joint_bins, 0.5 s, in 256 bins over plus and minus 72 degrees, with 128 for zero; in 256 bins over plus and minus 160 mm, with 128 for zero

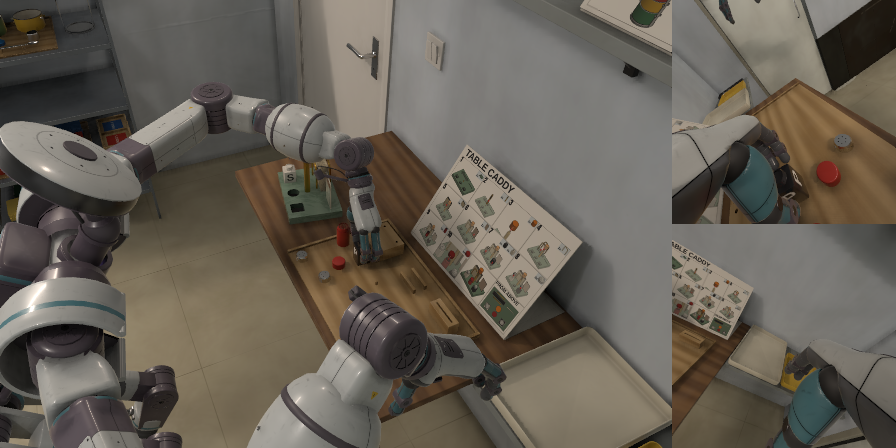R joints 112 75 -38 105 79 -95 24, 675 -497 337, 0 0 -100, 100 0 0, 119, tips 21 -14 152, 30 130 154, 6 130 155. L joints 127 47 -92 96 114 -59 -43, 757 114 60, 0 0 -100, -10 100 0, 56, tips 21 -20 153, 34 -96 155, 9 -96 155. Torso joints 283. Camera 386 -908 1122, 21 71 -67, 96 -28 0

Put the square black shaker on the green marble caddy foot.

128 128 128 128 128 128 128 255 128 128 128 128 128 128 128 128 128 128 128 128 128 128 128 128 94 128 123 128 128 134 128 128 134 128 128
